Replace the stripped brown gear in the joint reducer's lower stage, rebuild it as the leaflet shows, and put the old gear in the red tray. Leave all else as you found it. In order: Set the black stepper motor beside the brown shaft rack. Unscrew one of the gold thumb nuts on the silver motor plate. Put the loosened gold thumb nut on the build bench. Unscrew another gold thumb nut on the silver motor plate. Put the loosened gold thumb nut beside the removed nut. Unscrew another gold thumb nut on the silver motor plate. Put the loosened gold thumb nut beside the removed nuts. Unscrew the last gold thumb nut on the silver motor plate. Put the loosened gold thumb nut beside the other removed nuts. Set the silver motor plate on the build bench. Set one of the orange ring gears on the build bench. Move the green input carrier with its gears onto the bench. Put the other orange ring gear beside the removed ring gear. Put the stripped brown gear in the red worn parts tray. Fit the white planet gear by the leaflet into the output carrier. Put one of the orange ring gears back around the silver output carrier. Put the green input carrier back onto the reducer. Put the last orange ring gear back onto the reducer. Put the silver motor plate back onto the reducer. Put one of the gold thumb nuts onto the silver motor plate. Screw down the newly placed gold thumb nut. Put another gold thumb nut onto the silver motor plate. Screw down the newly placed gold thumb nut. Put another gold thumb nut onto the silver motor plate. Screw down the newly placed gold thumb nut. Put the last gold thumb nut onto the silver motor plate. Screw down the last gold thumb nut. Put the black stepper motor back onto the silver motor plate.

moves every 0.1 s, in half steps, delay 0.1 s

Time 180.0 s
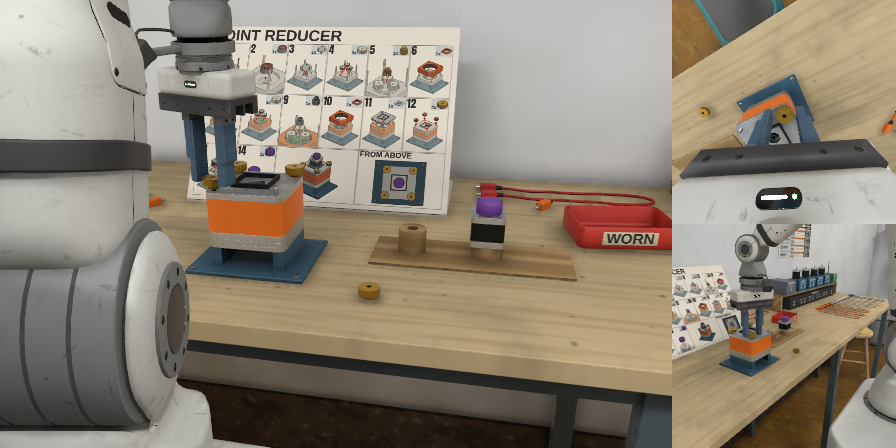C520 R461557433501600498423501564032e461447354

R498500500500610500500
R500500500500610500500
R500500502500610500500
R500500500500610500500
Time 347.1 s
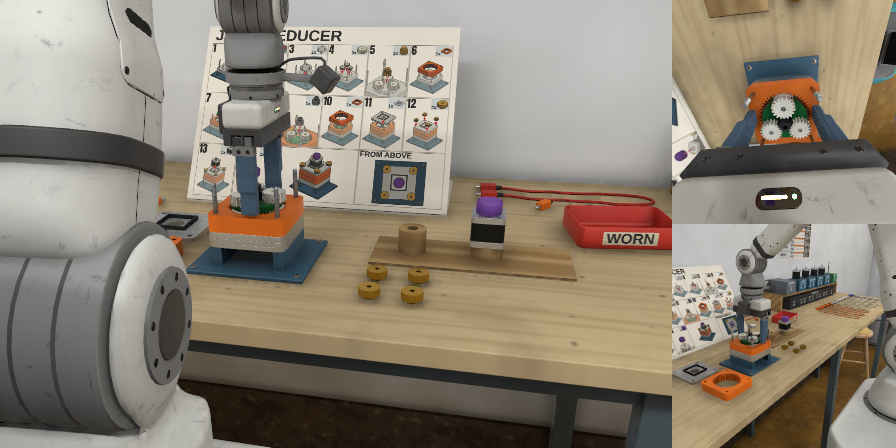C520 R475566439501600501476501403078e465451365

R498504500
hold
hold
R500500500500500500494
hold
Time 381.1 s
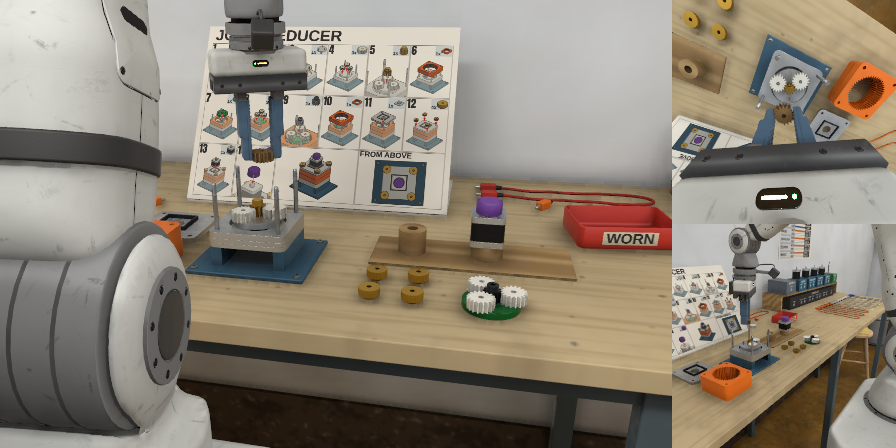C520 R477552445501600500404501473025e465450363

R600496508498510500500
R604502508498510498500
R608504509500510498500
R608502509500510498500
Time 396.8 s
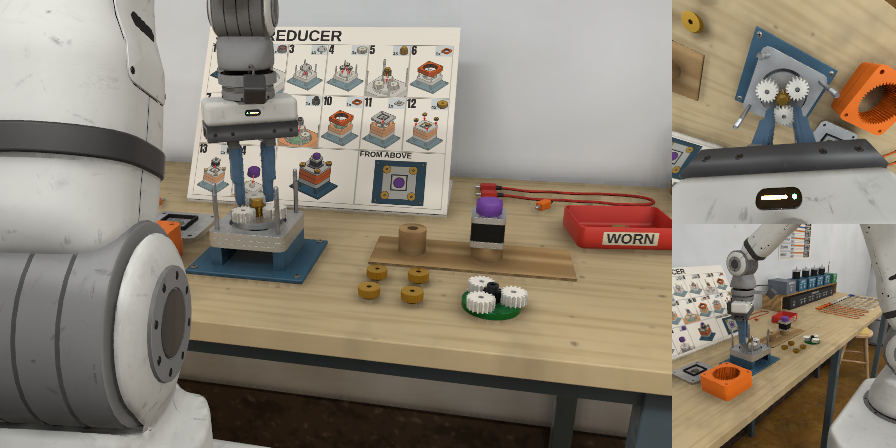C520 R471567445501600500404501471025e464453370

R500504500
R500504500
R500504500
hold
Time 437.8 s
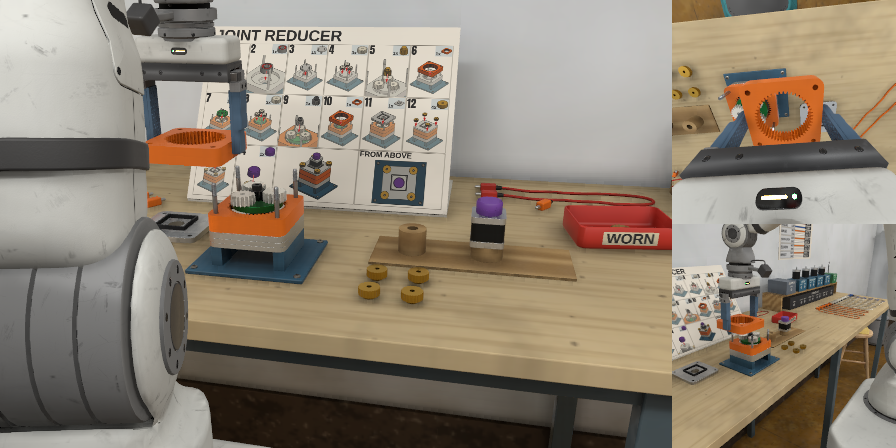C520 R458548439501600500403501523097e460447355

R566512506
R548524506
R526530503
R510528501
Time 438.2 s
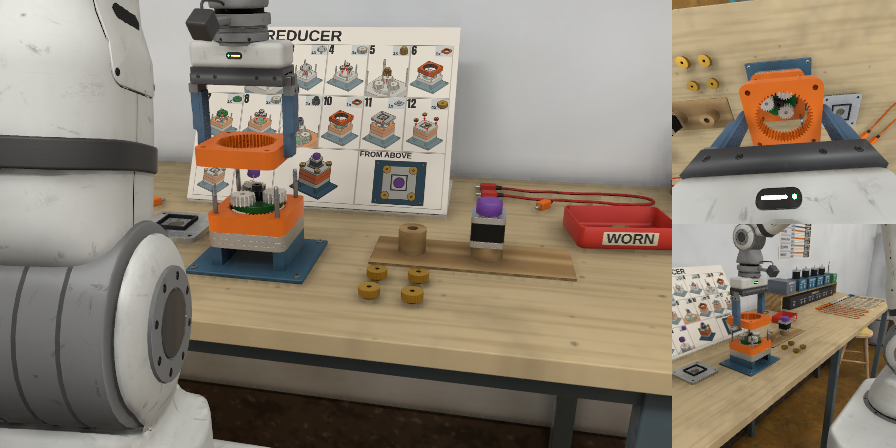C520 R472551440501600500403501523097e463448358

R500516500
hold
hold
hold
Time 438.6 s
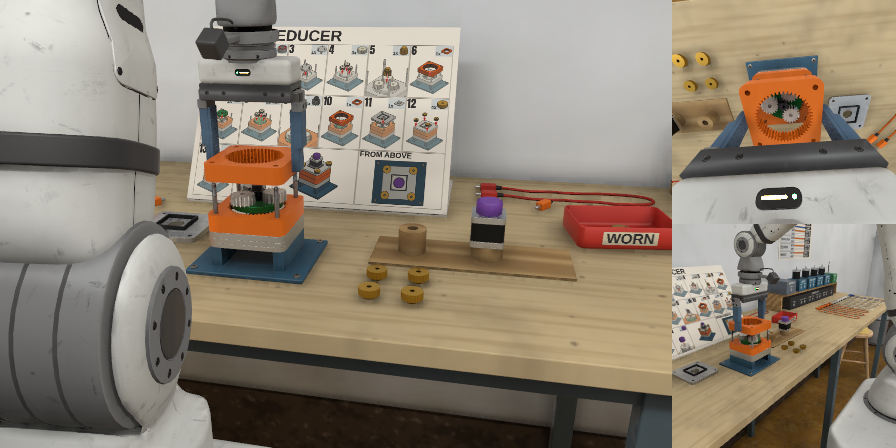C520 R473555440501600500403501523097e464449360

hold
R500500498
R500502498
R500502500
R500502500
R500504500
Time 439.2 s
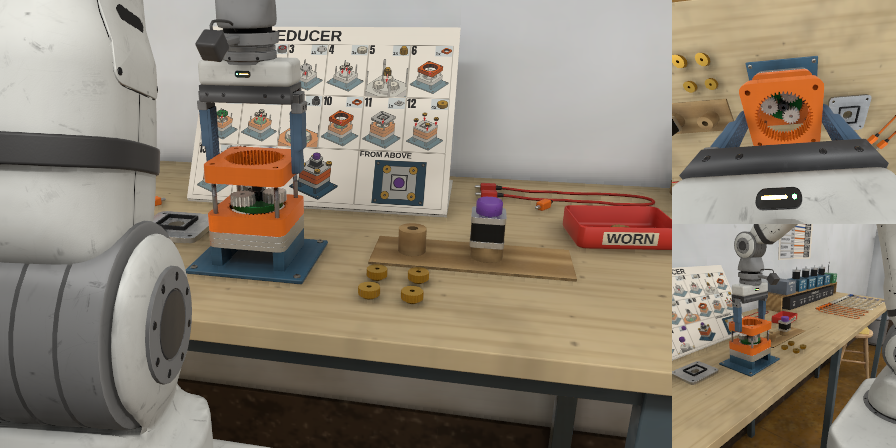C520 R473555440501600500403501523097e464449360

hold
R498504500
hold
R500504500
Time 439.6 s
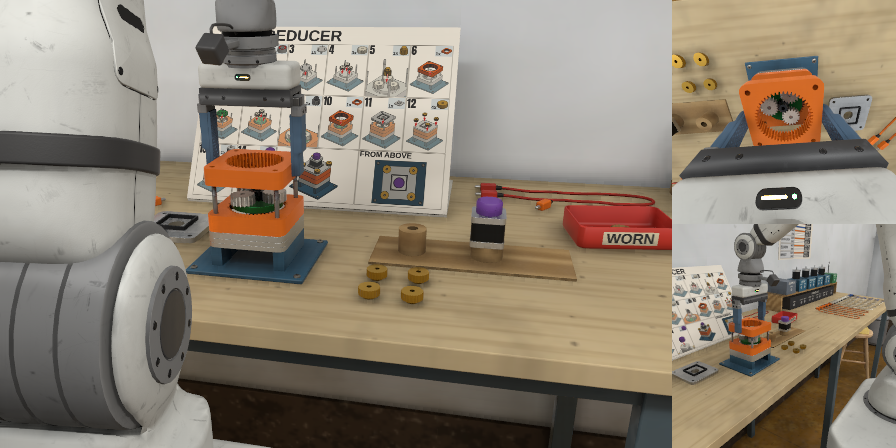C520 R473556440501600500403501523097e464449360

R500504500
R500504500
R500504498
R500504498
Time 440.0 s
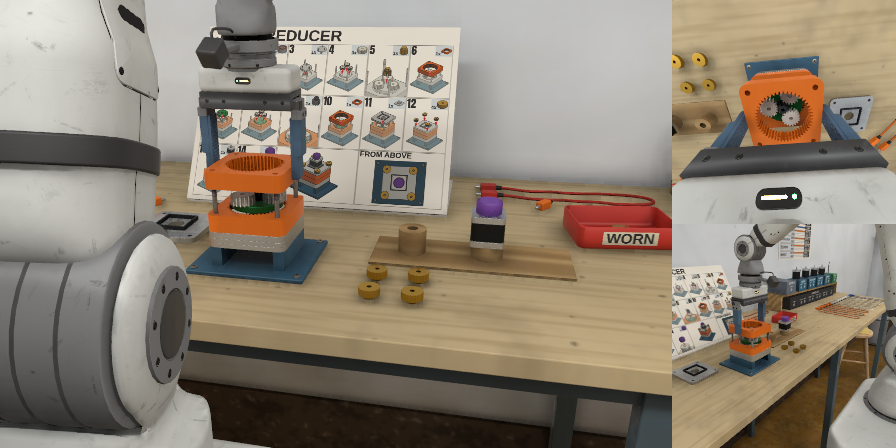C520 R473557440501600500403501523097e464449361

R500506500
R500506500
R500508500
R500508500
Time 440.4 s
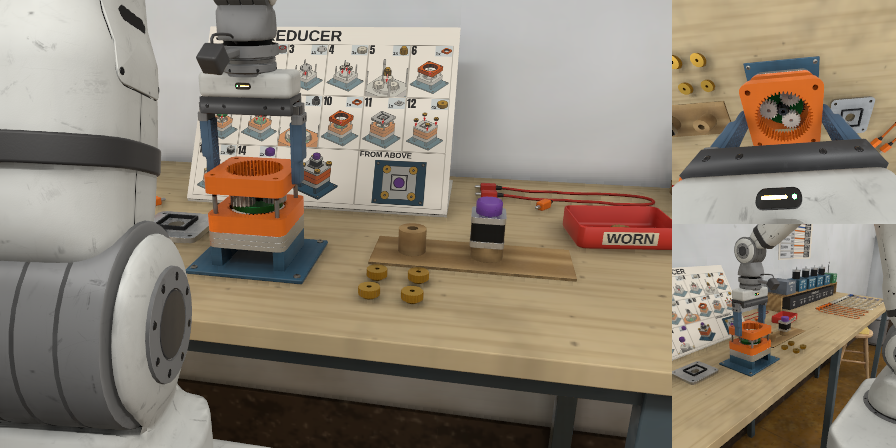C520 R473559440501600500403501523097e464449361

R500508500
R500506500
R500504500
R500502500
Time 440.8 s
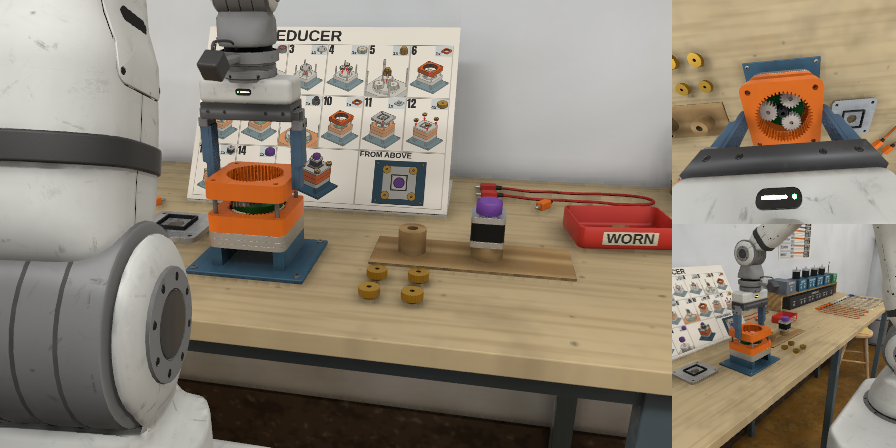C520 R473560440501600500403501523097e464449362

R500504500
R500504500
R500506500
R500504500
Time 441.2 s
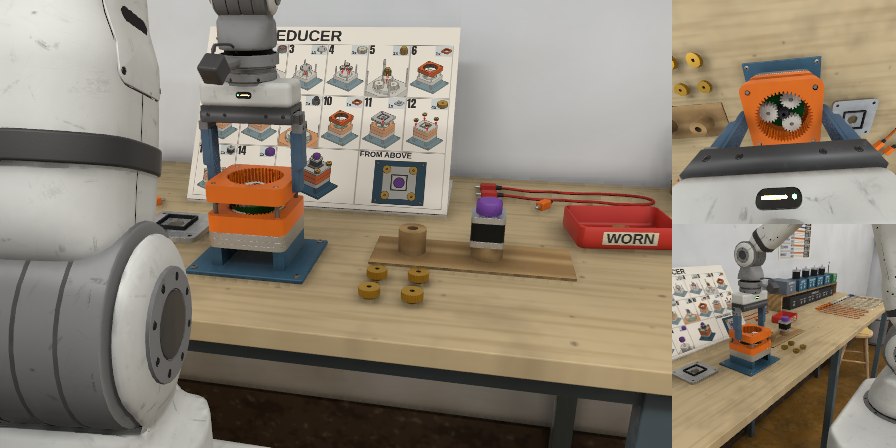C520 R473561440501600500403501523097e464450363

R500504500
hold
R500502498
R500504498
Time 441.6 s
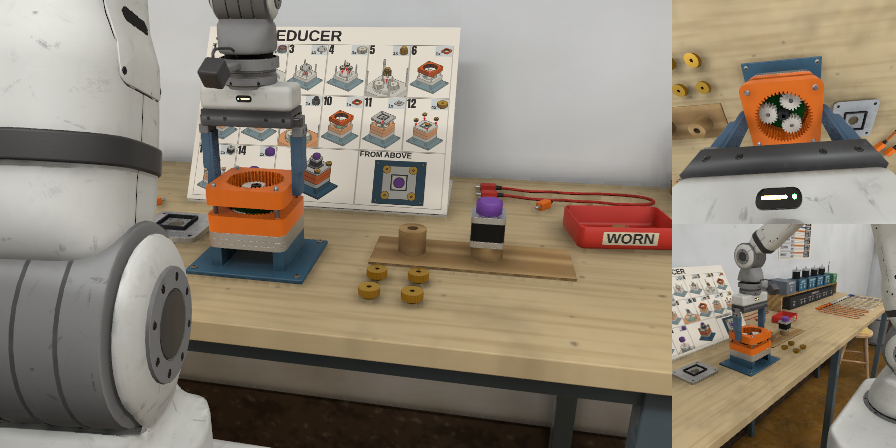C520 R473562440501600500403501523097e464450363

R500504498
R500504500
R500504500
R500504500
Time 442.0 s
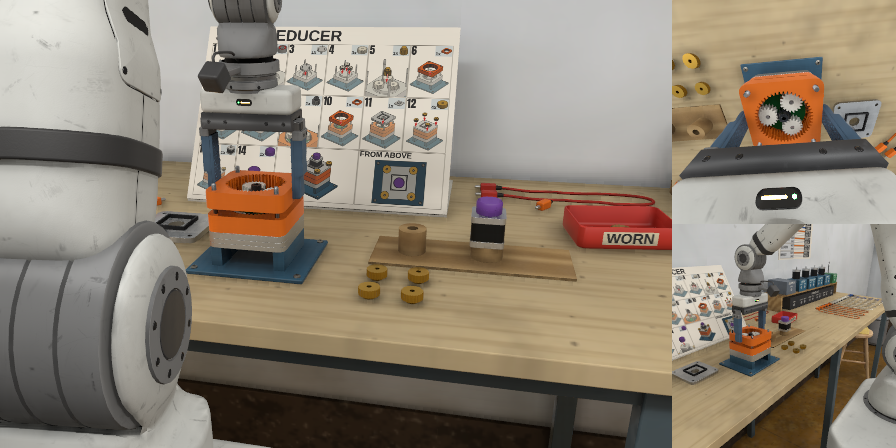C520 R473563440501600500403501523097e464450364

R500504500
R500504500
R500504500
R500504502
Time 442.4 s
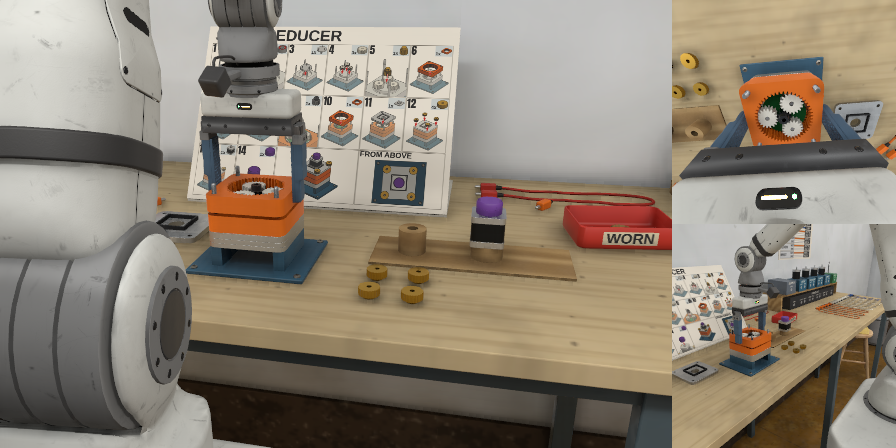C520 R473564440501600500403501523097e464450364

hold
R500502500
R500502500
R500504500
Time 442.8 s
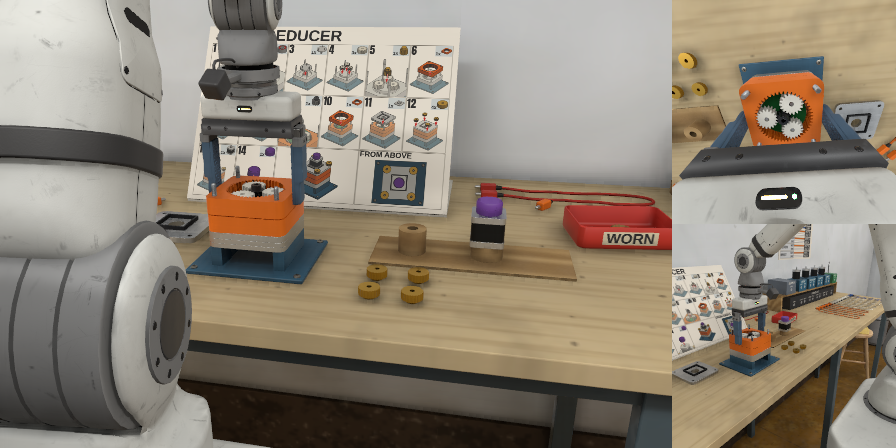C520 R473565440501600500403501523097e464450365

hold
R500504500
R500506500
R500500500
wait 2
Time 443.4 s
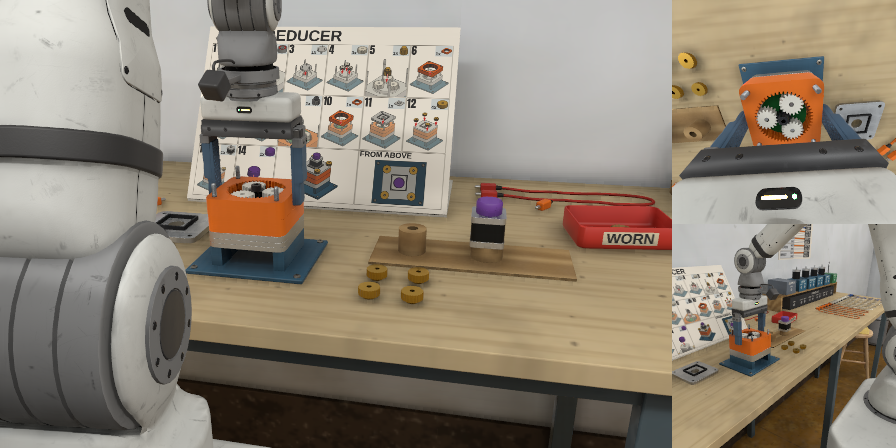C520 R473565440501600500403501523097e464450365

hold
hold
hold
R500500500500500500514
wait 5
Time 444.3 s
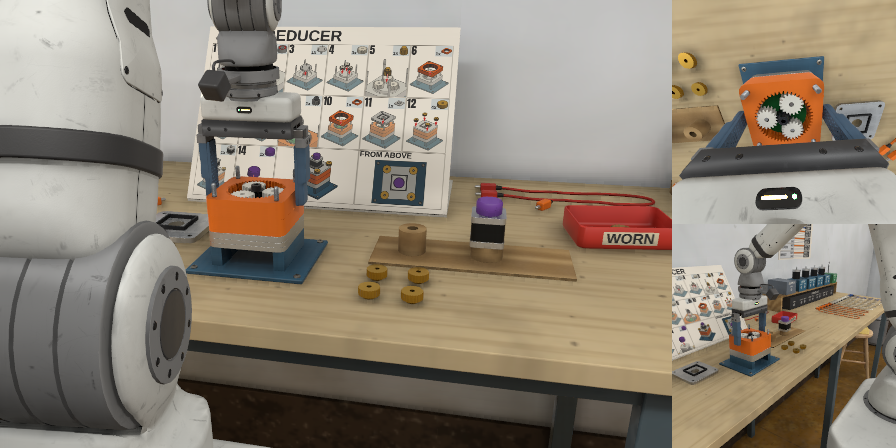C520 R473565440501600500403501523110e464450365

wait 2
R500484500
R500466500
R500442500
R496432504
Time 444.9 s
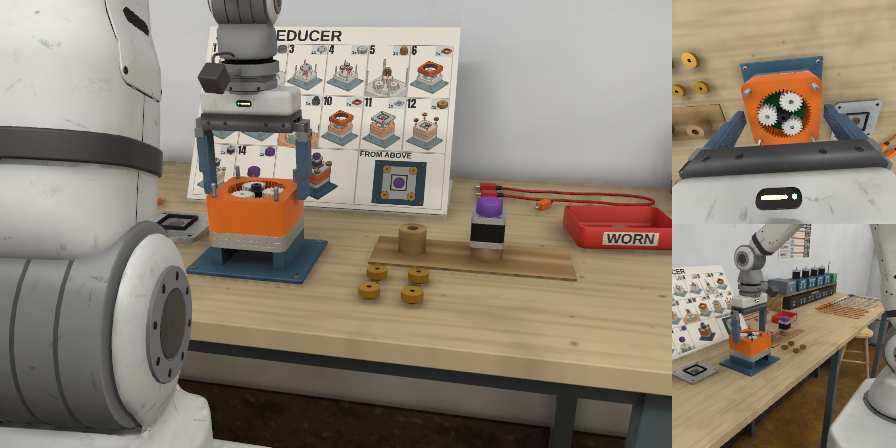C520 R473562440501600500403501523110e464450363

R476440519
R451456539
R433478555
R426494562
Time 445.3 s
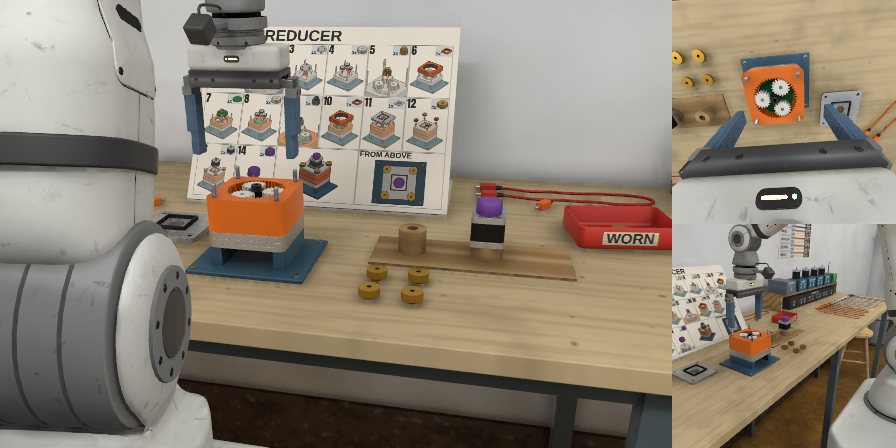C520 R468550444501600500403501523110e462449361

R424500562
R426500562500500502500
R426500562
R429506558
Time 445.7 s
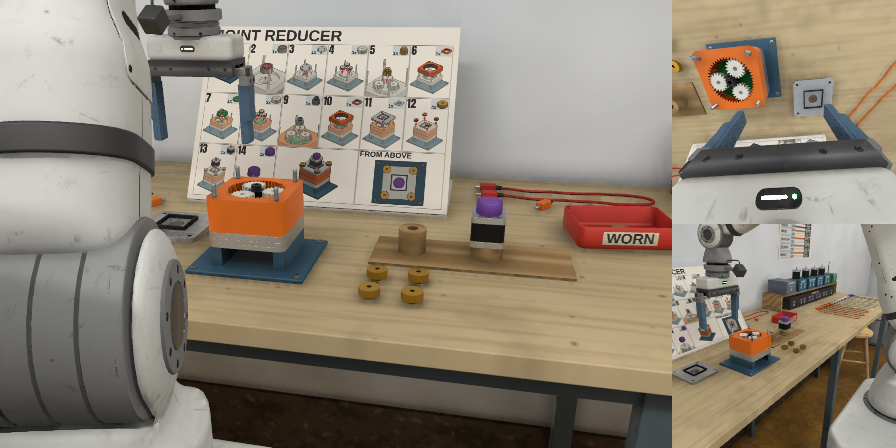C520 R453549457502600499403502524110e458453371

R440530549
R456556535
R476578519
R489586507
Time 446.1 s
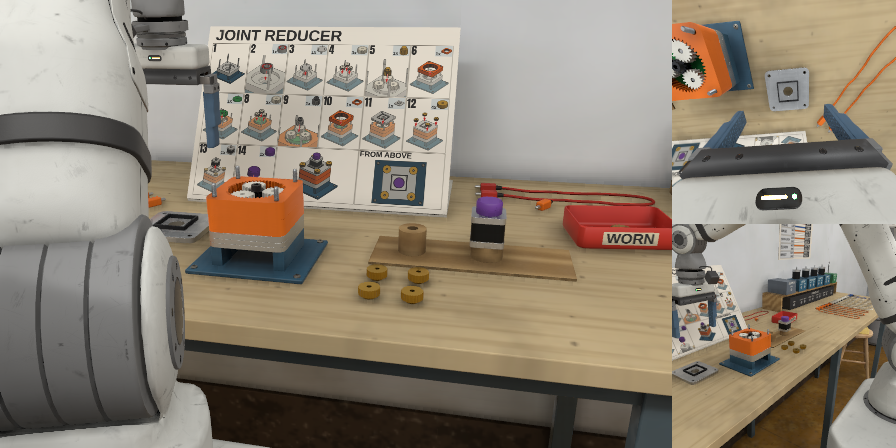C520 R441555467501600499403501523110e453459382

R496586500
R498580500
R500562500
R502544500
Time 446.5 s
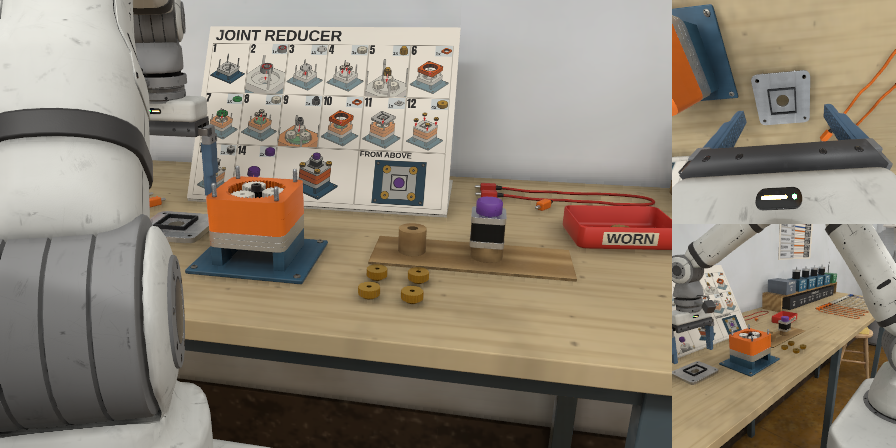C520 R439572468501600499403501524110e451464389

R500522500
R500508500
hold
hold
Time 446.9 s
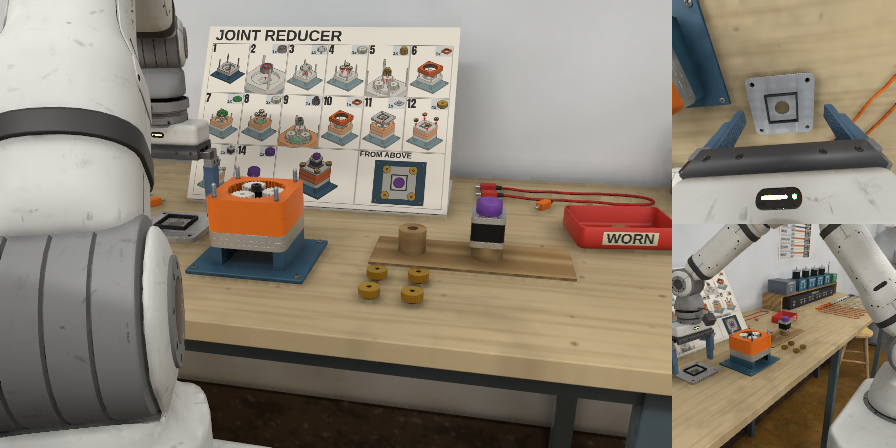C520 R439578468501600499403501524110e451466392

R502508498
R504516498
R504520498
R502520498
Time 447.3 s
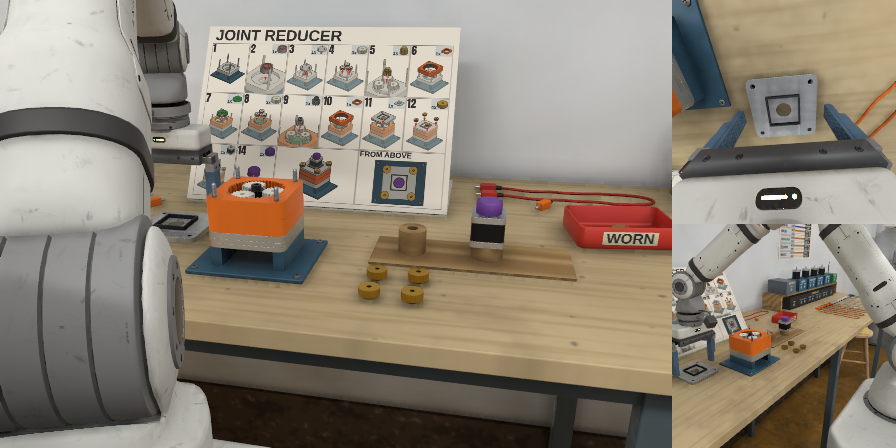C520 R440581468501600499403501523110e451466392

R500520498
R502518498
R502510500
hold
